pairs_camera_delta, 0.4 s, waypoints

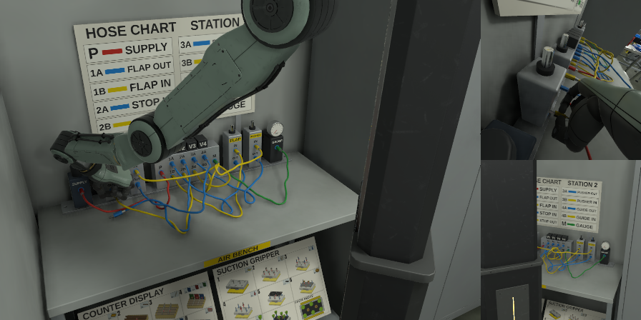R -390 116 1293, -20 76 62, 91 -9 40, 0, tips 24 44 129, 27 68 130, 8 54 75, -13 52 67. Base. Camera 733, 0 -89 -46

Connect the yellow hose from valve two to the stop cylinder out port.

position x=-11 y=-9 z=+11 rotation rx=+0.5 ry=-0.3 rz=+0.2 thumb thumb_x=+4 thumb_y=+20 thumb_z=-11 index index_x=+2 index_y=-20 index_z=-15 middle middle_x=+0 middle_y=+0 middle_z=+0 ring ring_x=+0 ring_y=+0 ring_z=+0 | base forward=+0 left=+0 turn_left=+0.0
